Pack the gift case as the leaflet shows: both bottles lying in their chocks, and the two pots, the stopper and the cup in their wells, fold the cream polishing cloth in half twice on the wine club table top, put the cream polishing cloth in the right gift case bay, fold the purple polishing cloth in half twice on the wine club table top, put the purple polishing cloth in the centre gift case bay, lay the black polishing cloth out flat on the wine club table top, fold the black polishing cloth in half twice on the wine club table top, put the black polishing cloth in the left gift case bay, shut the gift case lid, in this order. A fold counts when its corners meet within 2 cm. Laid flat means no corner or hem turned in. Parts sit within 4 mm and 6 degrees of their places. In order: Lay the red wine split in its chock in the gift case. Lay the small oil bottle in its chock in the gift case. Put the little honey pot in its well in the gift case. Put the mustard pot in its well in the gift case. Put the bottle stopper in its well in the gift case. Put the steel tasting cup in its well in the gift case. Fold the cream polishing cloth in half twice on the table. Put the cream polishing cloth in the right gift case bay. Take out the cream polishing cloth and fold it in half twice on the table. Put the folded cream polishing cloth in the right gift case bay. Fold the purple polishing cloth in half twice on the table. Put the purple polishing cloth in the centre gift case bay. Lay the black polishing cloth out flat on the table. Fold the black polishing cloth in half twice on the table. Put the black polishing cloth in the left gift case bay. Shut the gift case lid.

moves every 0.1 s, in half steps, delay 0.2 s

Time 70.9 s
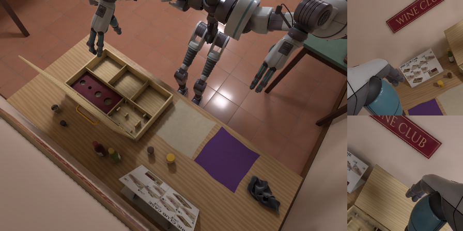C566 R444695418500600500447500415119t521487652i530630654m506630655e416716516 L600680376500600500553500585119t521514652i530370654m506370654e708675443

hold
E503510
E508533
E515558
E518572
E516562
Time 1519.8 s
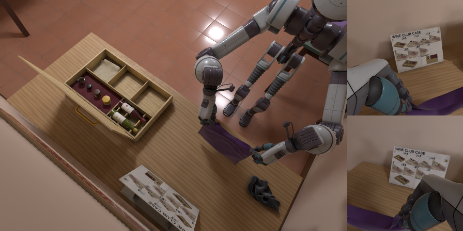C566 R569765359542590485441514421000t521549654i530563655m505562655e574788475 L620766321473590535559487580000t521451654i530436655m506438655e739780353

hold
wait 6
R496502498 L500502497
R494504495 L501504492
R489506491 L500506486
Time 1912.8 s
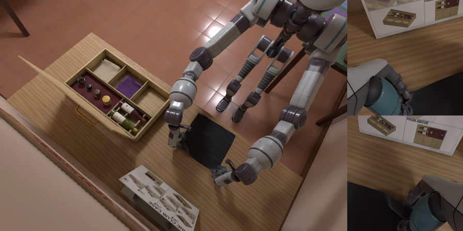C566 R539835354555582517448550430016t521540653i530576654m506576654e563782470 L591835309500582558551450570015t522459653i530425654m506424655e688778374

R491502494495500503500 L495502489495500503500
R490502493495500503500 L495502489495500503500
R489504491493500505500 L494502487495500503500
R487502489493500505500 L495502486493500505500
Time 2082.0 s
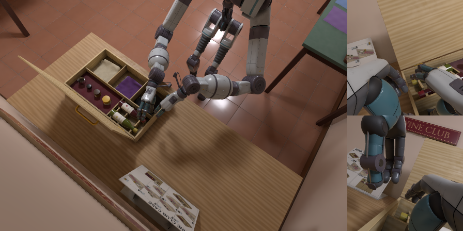C566 R482825392488574434460436435115t521490653i530625655m505626655e505829557 L504807394467594507559514580050t521477653i530407655m506406654e646793435

R496500488
R497502490
R498502494
R499502496
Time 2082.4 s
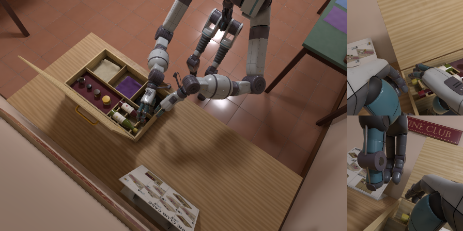C566 R481826389488574434460436435115t521490653i530625655m505626655e506828555 L504807394467594507559514580050t521477653i530407655m506406654e646793435

hold
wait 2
R501502502
R501506502
R500510500
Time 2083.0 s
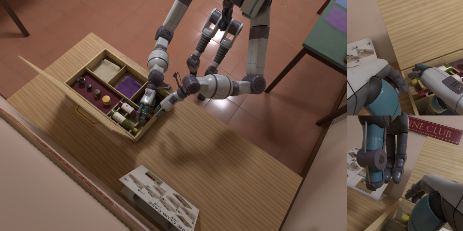C566 R481826389488574434460436435115t521490653i530625655m505626655e506827554 L504807394467594507559514580050t521477653i530407655m506406654e646793435

R499510498
R500508500
Rt501499500
hold
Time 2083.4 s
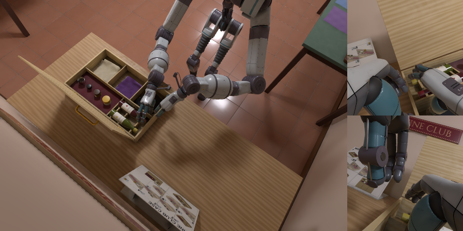C566 R481827389489574434460436435114t521491653i530625655m505626655e506827554 L504807394467594507559514580050t521477653i530407655m506406654e646793435

hold
hold
R499504498t500497499
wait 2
Rt500497499
hold
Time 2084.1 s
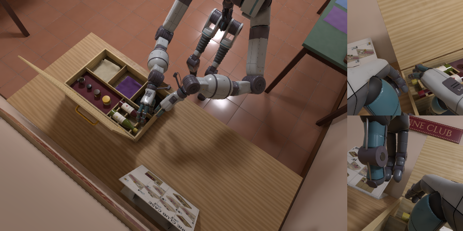C566 R481827389489575434460436434114t521491653i530625655m505626655e506827554 L504807394467594507559514580050t521477653i530407655m506406654e646793435

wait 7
Rt500497499
hold
hold
hold
R499506498
R498504497t500498499
R497504495
R498504494
R497504495t499500500
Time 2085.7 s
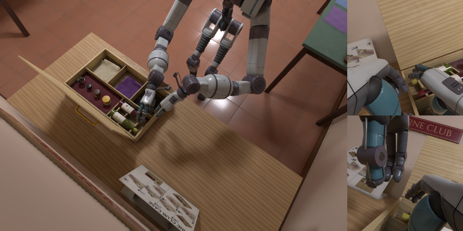C566 R481827389489575434460436434116t522489652i530625655m505626655e506827554 L504807394467594507559514580050t521477653i530407655m506406654e646793435

R497504495t500502501
Rt500505501
R498504497t500506501
Rt500505501
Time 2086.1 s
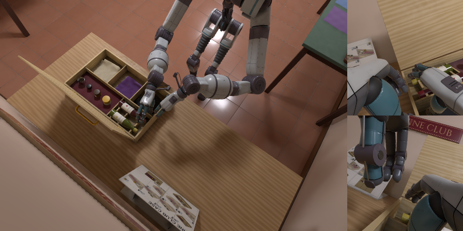C566 R481827388489575434460436434115t522490652i530625655m505626655e506827553 L504807394467594507559514580050t521477653i530407655m506406654e646793435

hold
Rt500500501
Rt500499500
R500502500
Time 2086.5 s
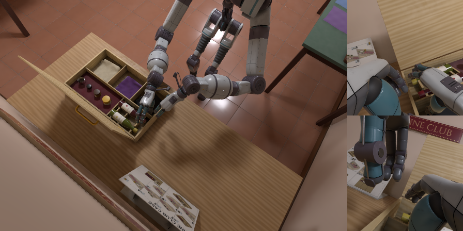C566 R480827387488574434460436435110t522495654i530625655m505626655e506827553 L504807394467594507559514580050t521477653i530407655m506406654e646793435

hold
Rt500500499
Rt500501500
R500500500
hold
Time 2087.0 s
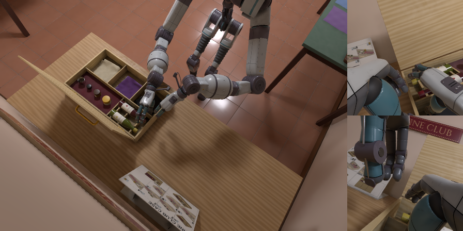C566 R480827387488574434460436435110t522495653i530625655m505626655e506827553 L504807394467594507559514580050t521477653i530407655m506406654e646793435

R500498500
hold
R500498500t499500500
R500498500t499496500
Rt499495500
R500498500
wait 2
